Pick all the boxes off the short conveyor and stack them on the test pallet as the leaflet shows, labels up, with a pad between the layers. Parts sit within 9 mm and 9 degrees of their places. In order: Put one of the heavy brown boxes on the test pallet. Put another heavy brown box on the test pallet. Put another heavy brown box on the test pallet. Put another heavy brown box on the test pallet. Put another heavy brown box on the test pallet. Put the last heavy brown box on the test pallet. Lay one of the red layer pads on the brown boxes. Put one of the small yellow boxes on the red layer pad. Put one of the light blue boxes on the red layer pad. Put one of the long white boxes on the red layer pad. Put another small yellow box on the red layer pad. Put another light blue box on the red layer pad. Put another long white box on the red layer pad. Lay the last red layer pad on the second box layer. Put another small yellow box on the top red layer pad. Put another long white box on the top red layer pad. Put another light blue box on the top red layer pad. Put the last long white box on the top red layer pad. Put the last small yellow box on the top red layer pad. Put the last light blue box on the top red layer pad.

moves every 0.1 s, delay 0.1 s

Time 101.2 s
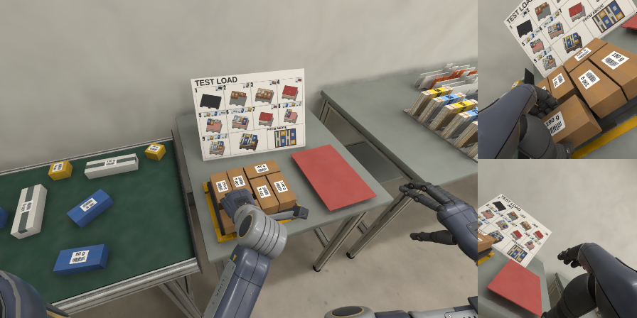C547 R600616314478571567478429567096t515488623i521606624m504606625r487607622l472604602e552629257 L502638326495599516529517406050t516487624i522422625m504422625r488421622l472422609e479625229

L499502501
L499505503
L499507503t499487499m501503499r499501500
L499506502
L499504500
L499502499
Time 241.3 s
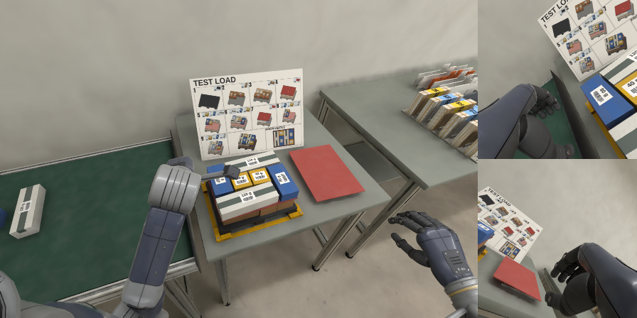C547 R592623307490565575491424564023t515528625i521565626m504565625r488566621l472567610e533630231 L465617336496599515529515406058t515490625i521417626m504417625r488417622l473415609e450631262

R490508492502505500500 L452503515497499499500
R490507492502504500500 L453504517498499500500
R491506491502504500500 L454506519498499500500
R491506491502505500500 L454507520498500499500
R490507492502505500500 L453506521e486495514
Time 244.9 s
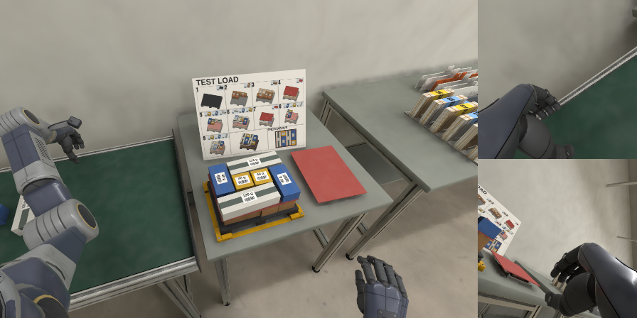C547 R573638290521550584512414549023t515528625i521565626m504565625r488566621l472567610e496604238 L364633381501600500531500405058t515490625i521417626m504417625r488417622l473415609e417601296

B509455551
R503501499 B511447560
B513442567
B514439571
B513440570
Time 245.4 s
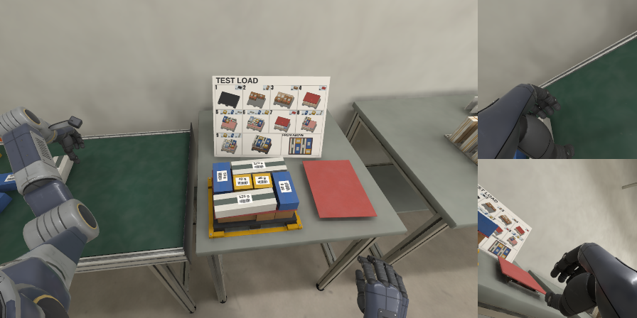C546 R572638291521550584512414549023t515528625i521565626m504565625r488566621l472567610e491604238 L364632382500600500531500405058t515490625i521417626m504417625r488417622l473415609e413601299

B512443566
B511449559
B509457550
B506468538
B504480523
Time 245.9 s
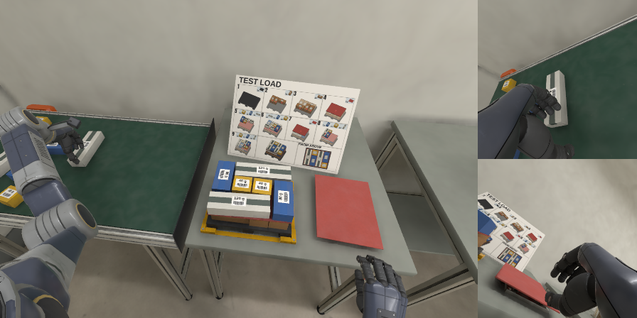C547 R571638290521551584512414549023t515528625i521565626m504565625r488566621l472567610e492603238 L363632381500600500531500405058t515490625i521417626m504417625r488417622l473415609e413600296

B502493509
hold
hold
hold
hold
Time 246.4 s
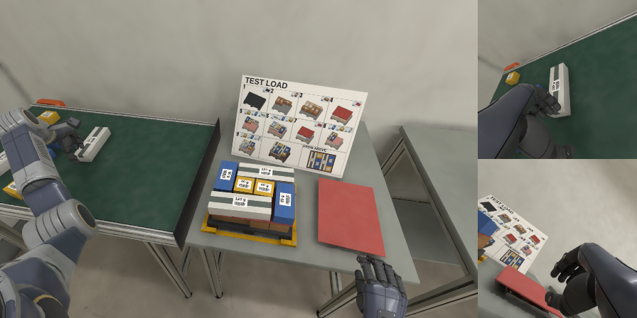C547 R572638290521550584512414549023t515528625i521565626m504565625r488566621l472567610e494603238 L364632381501600500531500405058t515490625i521417626m504417625r488417622l473415609e415600296

hold
hold
hold
hold
hold
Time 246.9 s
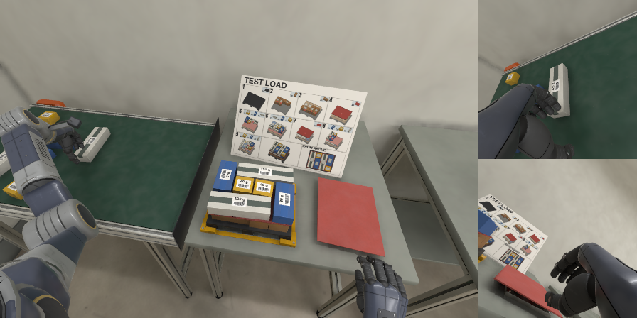C547 R572638290521550584512414549023t515528625i521565626m504565625r488566621l472567610e494603238 L364632381500600500531500405058t515490625i521417626m504417625r488417622l473415609e415600296

R502503501
R503508504
R503513508
R504517512
R506519515e508510495
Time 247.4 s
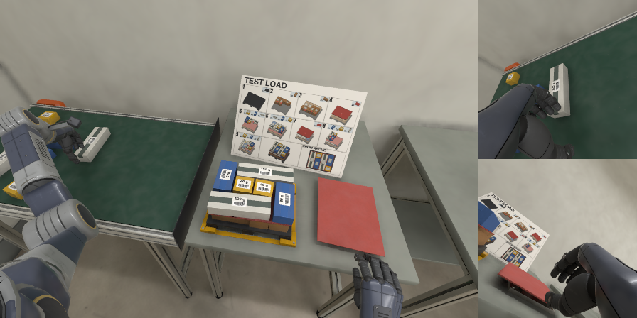C547 R573643294521550584512414549023t515528625i521565626m504565625r488566621l472567610e496606238 L364632381500600500531500405058t515490625i521417626m504417625r488417622l473415609e415600296

R507519516e509511490
R506515516500501500500
R506510515
R505506513
R503503511
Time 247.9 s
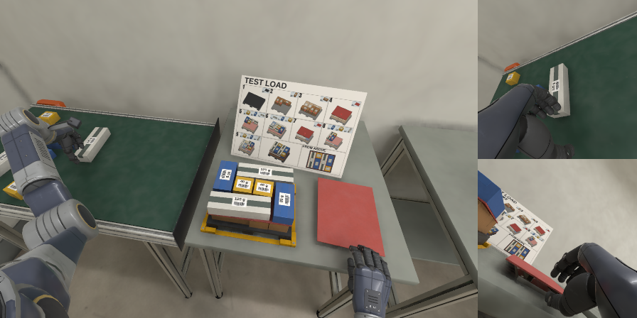C547 R575650302522550584512414549023t515528625i521565626m504565625r488566621l472567610e500611236 L363632381500600500531500405058t515490625i521417626m504417625r488417622l473415609e415601296

R502502507
R501501503501500500500
hold
hold
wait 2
R501499501
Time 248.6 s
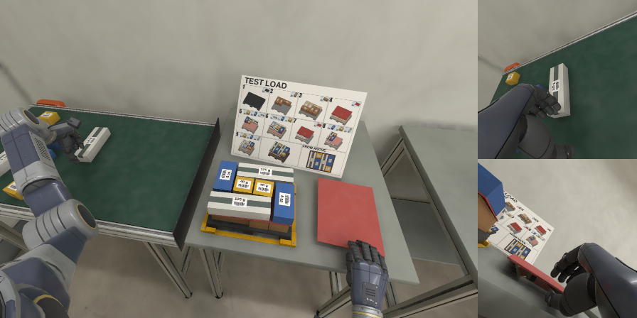C547 R576651305522550584512413548023t515528625i521565626m504565625r488566621l472567610e501612237 L363632381500600500531500405058t515490625i521417626m504417625r488417622l473415609e415601296

R501499504
R503499507
R504499509
R504500510e504504496
R503500510
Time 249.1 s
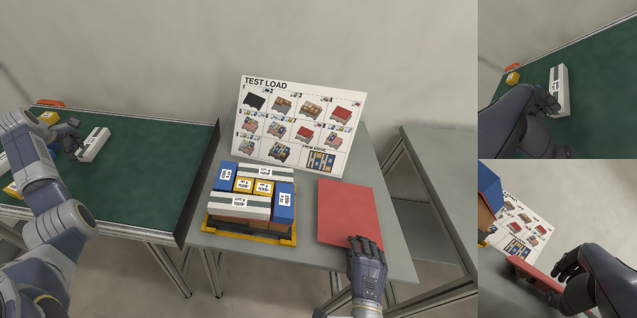C547 R577651310521550584512413548023t515528625i521565626m504565625r488566621l472567610e502613236 L363632381500600500531500405058t515490625i521417626m504417625r488417622l473415609e415601296

R503499508e504505493
R503499506
R502500504
R501500502
hold
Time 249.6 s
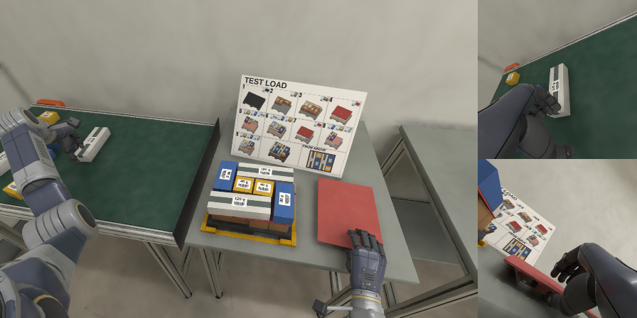C547 R578651313521550584512413548023t515527625i521565626m504565625r488566621l472567610e503614235 L363632381500600500531500405058t515490625i521417626m504417625r488417622l473415609e415600296

Rt500501499
hold
Rt500502499
Rt500506500i500494500m500496500r500497500l500495500
Rt500505500m500495500r500496500l500494500
Rt501500500i500493500m500495500r500496500l500494500
Rt500499500i500493500m500495500r500496500l500494500
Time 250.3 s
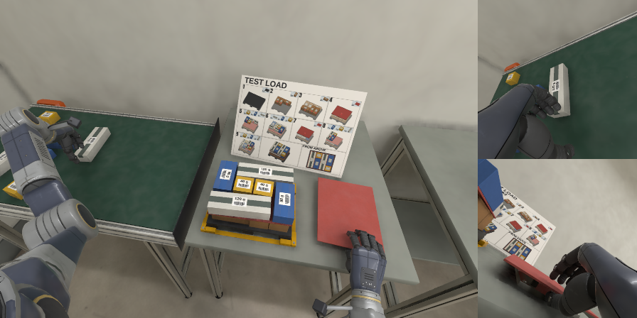C547 R578651313522550584513414549018t515528625i521560626m504561625r488563621l472562610e503614235 L364632381500600500531500405058t515490625i521417626m504417625r488417622l473415609e415600297

Ri500493500m500495500r500496500l500494500
Ri500493499m500495500r500496500l501493500
Ri500495499m500495500r500496500
Rm500495500r500496500
Rt501506499m500499500r500493500
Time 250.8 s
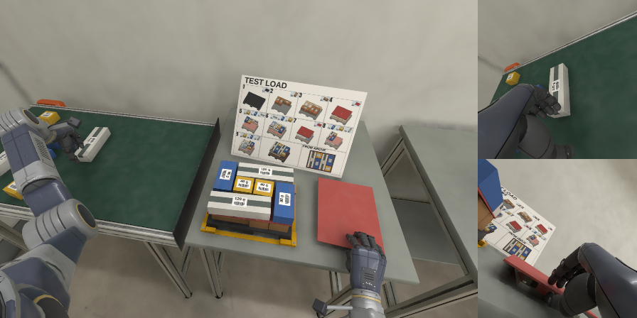C547 R578651313522550584512413548010t515527625i521551625m504553625r488557621l473554610e503614235 L364632381500600500531500405058t515490625i521417626m504417625r488417622l473415609e415600296

Rt502518495i499492497m500497498r500492500l500498500
Rt503529490i498487494m501495496r500492500l500496500
Rt503530489i498486494
Rt502522493i499489496m500497499r501497499
Rt502515496i502491497m500498500r501496498
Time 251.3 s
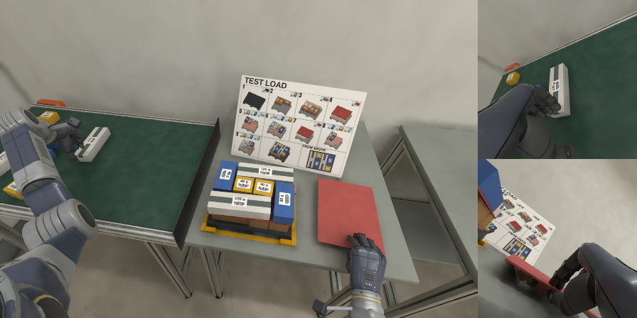C546 R578650313521549584512413548002t515534623i517551625m505552624r487550622l473550610e503614235 L364632381500600500531500405058t515490625i521417626m504417625r488417622l473415609e415600297

Ri503488495m500496498r501495497
Rt502514496
Rt501516495
Rt500518494r501496498
R501499499t500519493i497488494
R501497499500500501500
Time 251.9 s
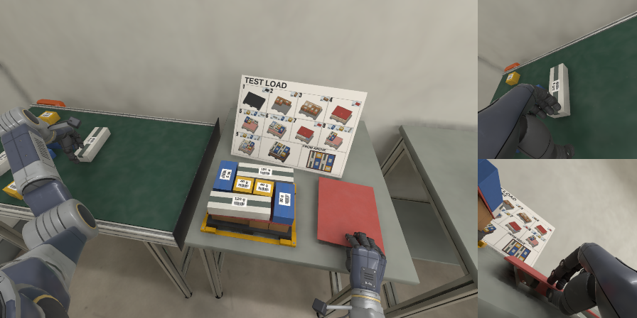C547 R578651313522549584512413547002t516533624i523550625m504551624r487549622l473549610e504614235 L363632381500600500531500405058t515490625i521417626m504417625r488417622l473415609e415600296

R500493499501499500500t501520492i498486493m500496498
R500490499503499500500
R500486499504500500500t502520493i499484493m500495498r501495498
R500482499505500499500t501521492
R500478499507499499500t501523491i496483492m501494498r501495497
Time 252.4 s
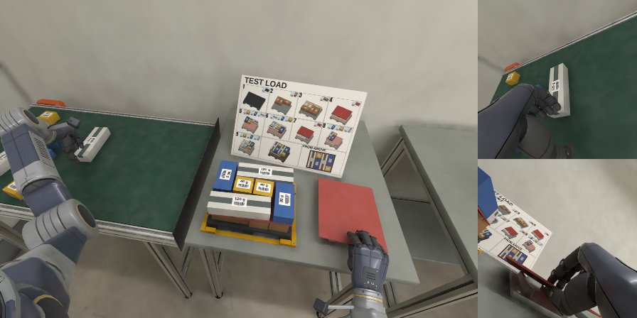C547 R578646313522545587511411543000t516535623i523550625m504550623r487549622l473549610e503614234 L363632381500600500531500405058t515490625i521417626m504417625r488417622l473415609e414600296

R500476499507499499500t501525490i496482492r501495497
R500475499507500498500
R500475499507500498500t501525490i496481491m500494497
R500475500507499499500
R500475500507498499500
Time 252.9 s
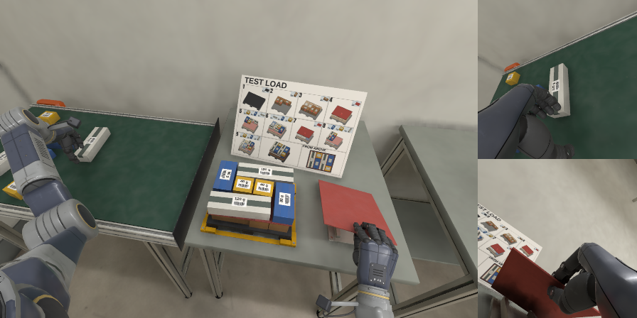C547 R577631314522532592508405531000t516537623i522549625m505549624r488548621l473549610e502613234 L363632381500600500531500405058t515490625i521417626m504417625r488417622l473415609e415600296

R499476500506498499500
R499476500505498499500
R499475500504498499500
R499475501503498500500t501524490i497480490
R499478501501498500500
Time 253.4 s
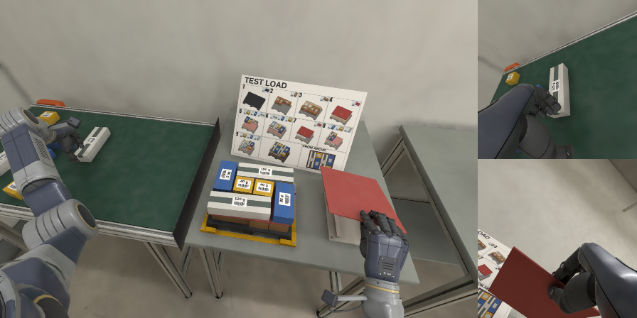C547 R576618314519523595505403523000t516537623i522549625m504549624r488548621l473549610e501612233 L363632381500600500531500405058t515490625i521417626m504417625r488417622l473415609e414600296

R499481500501498500500
R499484500501498500500
R500488500501498500500
R500492500
R500495500
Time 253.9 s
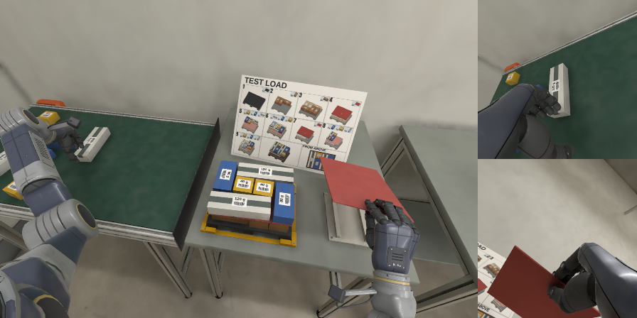C547 R575609315515522596504402522000t516537623i521550625m504549624r488547621l473549610e501612231 L363632381500600500531500405058t515490625i521417626m504417625r488417622l473415609e415600296

R501497499
hold
hold
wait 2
Rt500523490i497479489r501497499
R501500499
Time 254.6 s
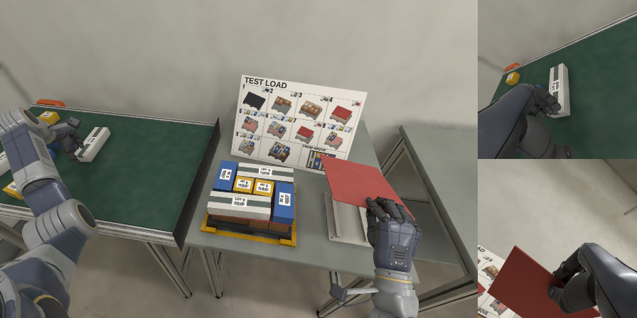C547 R575608315515522596504402522000t516537623i521550625m504549624r488547621l473549610e501612231 L363632381500600500531500405058t515490625i521417626m504417625r488417622l473415609e414600296

hold
hold
R501499499500499500500
R500498498500498500500
R500498498500497500500
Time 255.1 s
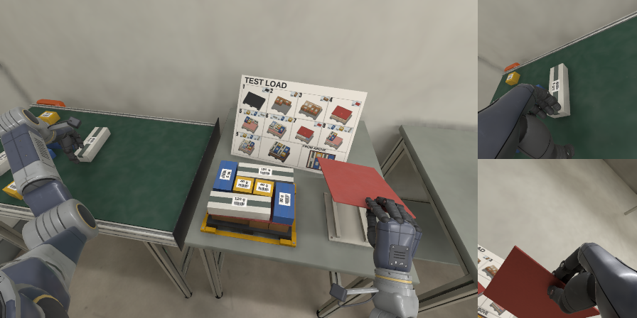C547 R575608316515522596504402522000t516537623i522549625m504549624r488548621l473549610e501612231 L363632381500600500531500405058t515490625i521417626m504417625r488417622l473415609e415600296

R499497498500496500500
R498496499500495499500
R497495499500493499500
R496494498500492500500
R495492498501491500500
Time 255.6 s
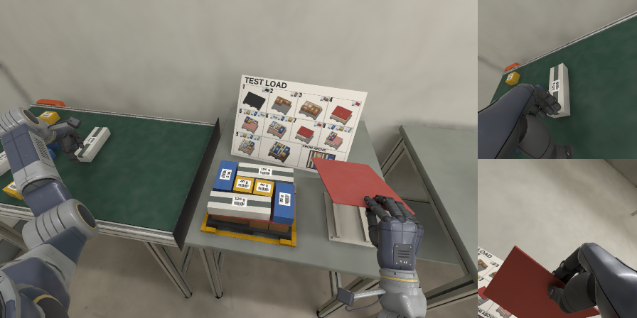C547 R574606315507522597501403522000t516537623i522549625m504549624r488548621l473549610e505615229 L363632381500600500531500405058t515490625i521417626m504417625r488417622l473415609e415600296

R494492499501489499500
R494492500500488499500
R493493501500488500500
R492494502500488500500t499522491i497478489r500495497
R492495503500487499500
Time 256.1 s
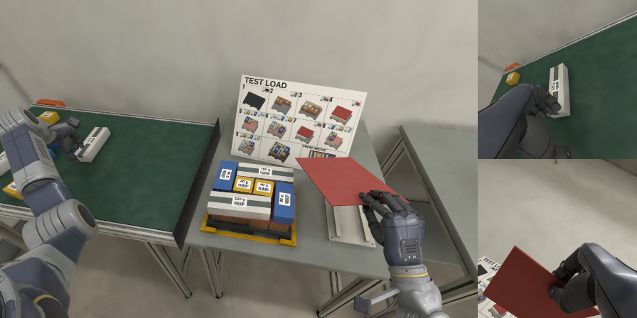C547 R568602316485522596495402522000t516537623i522549625m504549624r488548621l473549610e515623227 L363632381500600500531500405058t515490625i521417626m504417625r488417622l473415609e414600296

R492496504501487499500
R492498505501488500500
R492498505500488500500
R491498506500488500500
R491499507500488500500
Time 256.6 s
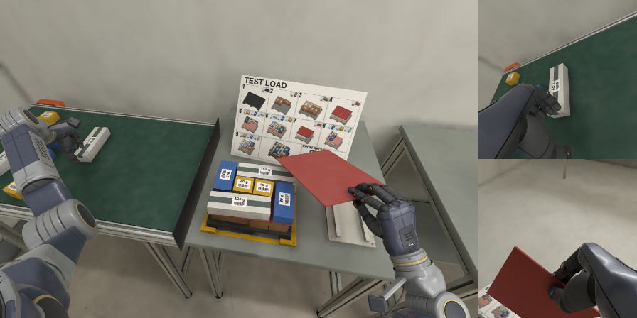C547 R563601318465522591489403520000t515537623i520549625m504549624r487547621l473549610e526628226 L363632381500600500531500405058t515490625i521417626m504417625r488417622l473415609e414600296

R491500508500488500500
R491499508501488500500
R491499508501488500500
R491499507500488500500
R491499507500488500500
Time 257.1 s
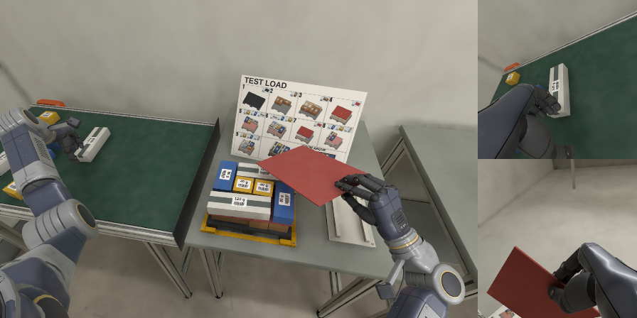C547 R557600323445522581485403516000t515537623i520549625m504549624r487547621l473549610e541632226 L363632381500600500531500405058t515490625i521417626m504417625r488417622l473415609e414600296

R491499508500487499500
R491500508501487500500
R490500507501488500500
R490500507500488500500
R490500507500488500500
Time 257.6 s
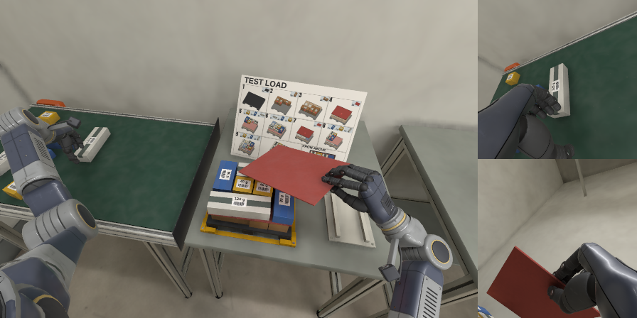C547 R550600327427522565481403512000t515537623i520549625m504549624r487547621l473549610e558633229 L363632381500600500531500405058t515490625i521417626m504417625r488417622l473415609e414600296

R491500508501488500500e533494513
R491500508501488500500
R492501509500488500500
R492502509500488500500
R492502509500488500500
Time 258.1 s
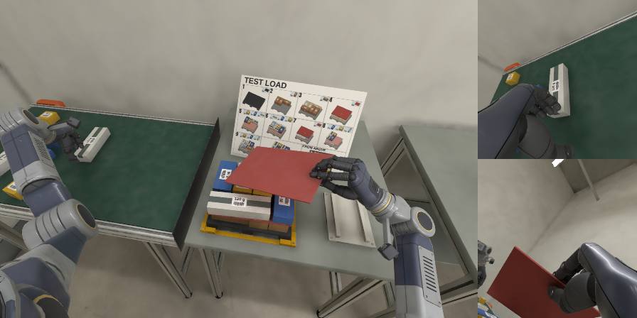C547 R544601332414523546478403507000t515537623i520549625m504549624r487547621l473549610e575630237 L363632381500600500531500405058t515490625i521417626m504417625r488417622l473415609e414600296

R491503509500489500500r501497499
R492503509500490500500
R494502509500491500500
R495502507501491500500
R496503506500492500500
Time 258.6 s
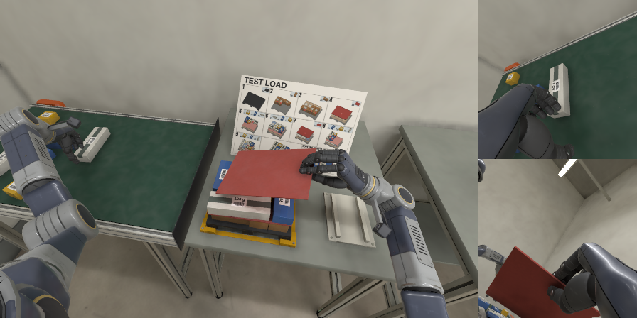C547 R539602336407523528477403502000t515537623i520549625m504549624r487547621l473549610e584624250 L363632381500600500531500405058t515490625i521417626m504417625r488417622l473415609e414600296

R497503505500494500500
R498502504500495500500
R498501503500496500500
R498501503500497500500
R499500501500498500500
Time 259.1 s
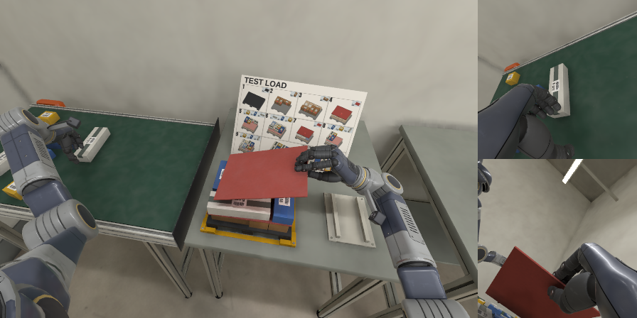C547 R537604339404523516477403499000t515537623i520549625m504549624r487547621l473549610e586619260 L363632381500600500531500405058t515490625i521417626m504417625r488417622l473415609e414600296

R500500500500498500500
hold
R500499499t499522491i498478488r501496498
hold
hold
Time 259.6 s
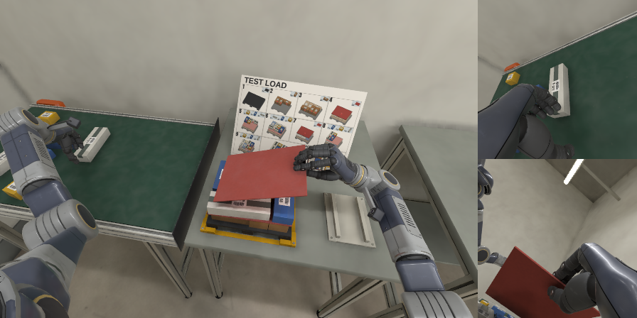C547 R537604340404523514477403499000t515537623i521549625m504549624r487547621l473549610e586618261 L363632381500600500531500405058t515490625i521417626m504417625r488417622l473415609e414600296

R501501498
R501503497
R501507497
R502509497e502499500
R503508497
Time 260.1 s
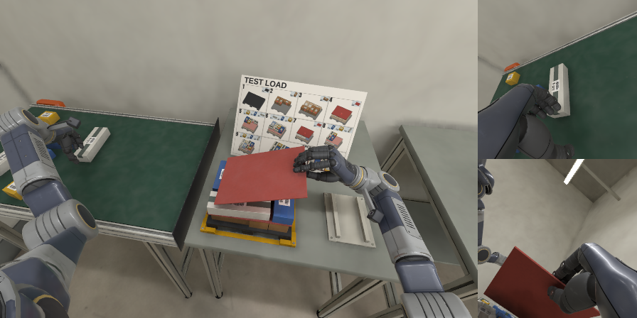C547 R537606339404523514477403499000t515537623i521549625m504549624r487547621l473549610e586619261 L363632381500600500531500405058t515490625i521417626m504417625r488417622l473415609e414600296

R503506497501501500500
R502505498
R501503498
hold
hold
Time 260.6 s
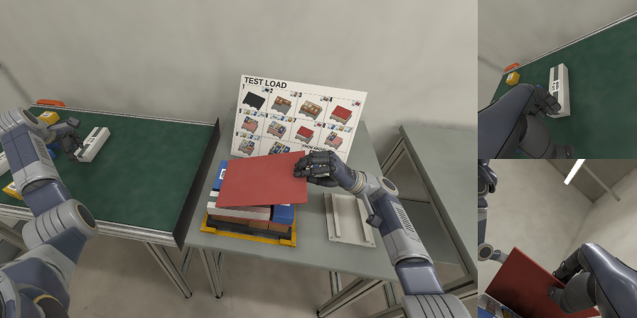C547 R538610339404523515477403498000t515536623i521549625m504549624r487547621l473549610e586619260 L363632381500600500531500405058t515490625i521417626m504417625r488417622l473415609e414600296

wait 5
R501500499t498517494i498482491m500495497
R501501499500500499500t497513496i498484493m500496498r501497499
R502504498499500497500t498511496i498486493m500497498
R503507498498500495500t498510497i498487495m501498499
R504510497498501494500i498490495m501499499
R504511497499501493500t499513496i497495497m501500500
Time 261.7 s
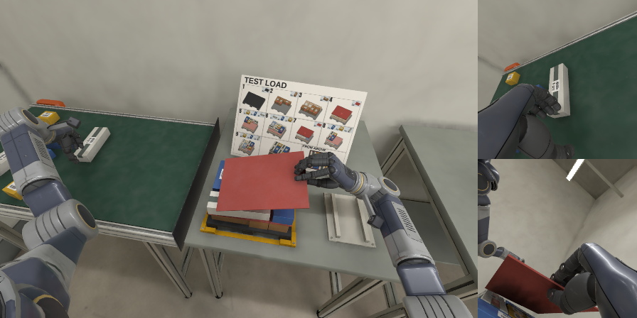C547 R539612338405528514471404501000t514532624i523545624m504548623r487548622l473549610e587619259 L363632381500600500531500405058t515490625i521417626m504417625r488417622l473415609e414600296

R504513498498501493500t500512496m500501500
R503513499498501492500t500511497
R502514498498501491500i498492497
R503514498498501491500r501498499
R502513499498501492500t500510497
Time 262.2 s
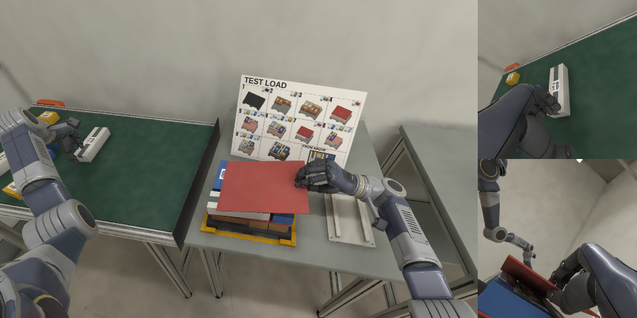C547 R540620338410541515459409504000t514533624i521547624m504549623r488547621l473549610e589618258 L363632381500600500531500405058t515490625i521417626m504417625r488417622l473415609e414600296

R501512500498501493500r500499499e506497499
R501511499498501493500t501511497
R500508499498501494500
R500506499499501495500i499492497
R500504499
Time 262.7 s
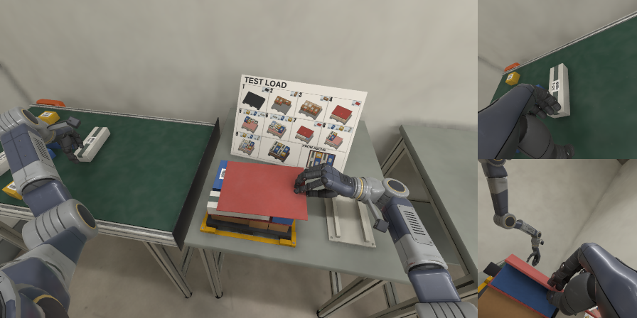C547 R541626338416552515449415508003t514531625i521548625m504550624r487547621l473549610e591618257 L363632381500600500531500405058t515490625i521417626m504417625r488417622l473415609e414600296

R500502499
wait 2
Rt501507498i500496498m500499500r500499500
Rt500499500i500501500m500499500r500499500
Rt500499500i500502500m500502500r500502500l500502500
Rt500498500i500505501m500504500r500504500l500503500
Rt500497500i500504501m500505500l500505500
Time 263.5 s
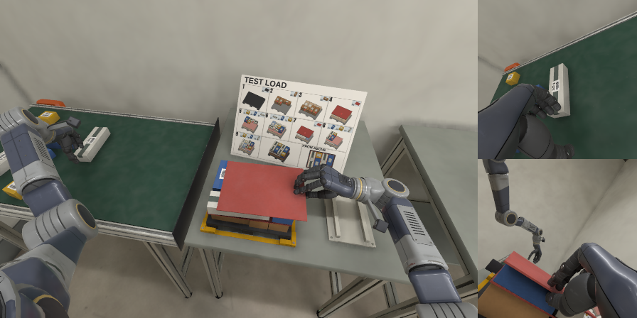C547 R541627338417554515447416509007t514527625i521548625m504551624r487549622l473550610e591618257 L363632381500600500531500405058t515490625i521417626m504417625r488417622l473415609e414600296

Rt501494499i500514500m500511500r500510500l500510500
Rt501496499i500518500m500510501r500515501l500514500
Rt501501499i500518498m500508501r500512500
Rt501506500i500508499m500504501r500507500
Ri501500500l500503500
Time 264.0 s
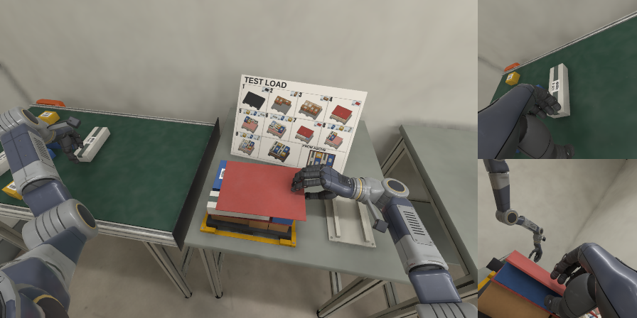C547 R541627338417555515446416509026t514523624i521565625m504563624r487563622l473564610e591618256 L363632381500600500531500405058t515490625i521417626m504417625r488417622l473415609e414600296

hold
Ri500498501
hold
hold
hold
R503499497
